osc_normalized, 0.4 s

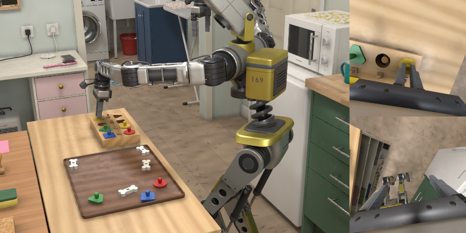R 378 -278 347, 0 0 -100, 0 -100 0, 110. L 609 223 59, 11 14 -98, 79 -61 0, 12. Base. Camera -745 1698 800, 51 -78 -36, -84 -54 -3

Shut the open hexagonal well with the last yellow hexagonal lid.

[0.000, 0.000, 0.000, 0.000, 0.000, 0.000, -1.00, 0.000, 0.000, 0.000, 0.000, 0.000, 0.000, 0.47, 0.000, 0.000, 0.000]
